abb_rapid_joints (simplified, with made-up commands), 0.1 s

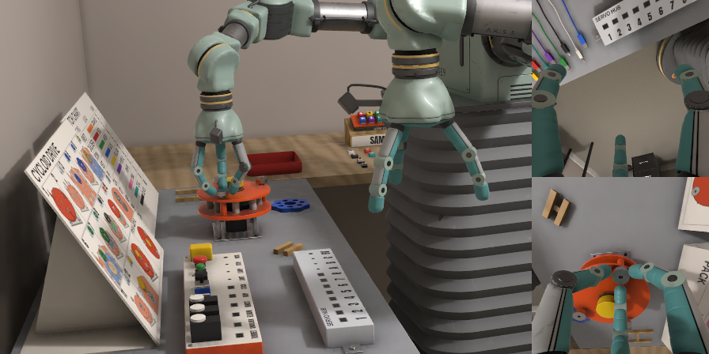R joints 98 7 -110 72 -103 89 -104, 563 -10 108, 0 0 -100, 76 -65 0, 27, tips 0 -22 146, 18 11 145, -18 11 146. L joints 119 83 -108 104 -127 123 -112, 378 509 208, 0 0 -100, 0 -100 0, 142, tips 0 82 147, 71 -41 147, -71 -41 147. Torso joints 329. Base. Camera 780 1525 494, -19 -95 -23, -98 21 -6
T_ROB_R: MoveAbsJ [97.9,7.4,-109.8,72.1,-102.7,88.9,-103.8], v10, fine, tool0;
T_ROB_R: g_MoveTo 26.8;
T_ROB_R: Set_thumb [0.0,-21.7,145.7];
T_ROB_R: Set_index [18.2,10.6,145.5];
T_ROB_R: Set_middle [-18.5,10.9,145.6];
T_ROB_L: MoveAbsJ [118.8,83.2,-108.1,104.1,-127.1,123.3,-112.0], v10, fine, tool0;
T_ROB_L: g_MoveTo 142.1;
T_ROB_L: Set_thumb [0.0,82.0,146.6];
T_ROB_L: Set_index [71.1,-41.0,146.5];
T_ROB_L: Set_middle [-71.1,-41.0,146.5];
Set_torso [328.7];
Set_base [0.0,0.0,0.0];

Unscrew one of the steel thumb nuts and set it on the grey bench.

T_ROB_R: MoveAbsJ [96.8,7.7,-107.5,71.9,-105.4,91.3,-65.2], v100, fine, tool0;
T_ROB_R: g_MoveTo 30.8;
T_ROB_R: Set_thumb [0.0,-23.0,146.3];
T_ROB_R: Set_index [19.6,11.3,146.5];
T_ROB_R: Set_middle [-19.6,11.4,146.6];
T_ROB_L: MoveAbsJ [118.9,83.2,-108.1,104.1,-127.2,123.5,-112.1], v10, fine, tool0;
Set_base [0.2,0.2,0.0];
